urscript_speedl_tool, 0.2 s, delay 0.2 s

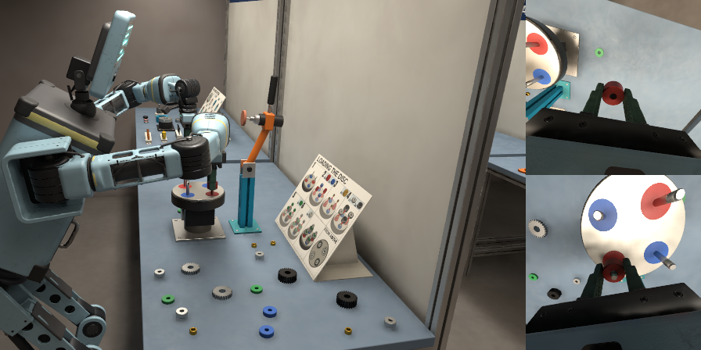R -141 532 1443, 0 100 0, -27 0 96, 35. L -260 464 1689, 0 100 0, -27 0 96, 35. Base. Camera 719, 2 32 95, 100 -6 0

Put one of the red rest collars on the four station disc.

speedl(in_tool([0.001, -0.002, 0.022, 0.00, 0.00, 0.00]), a=5) # right
rq_move(255) # right
speedl(in_tool([0.000, 0.000, 0.000, 0.00, 0.00, 0.00]), a=5) # left
rq_move(254) # left
set_base([0.000, 0.000, 0.00])
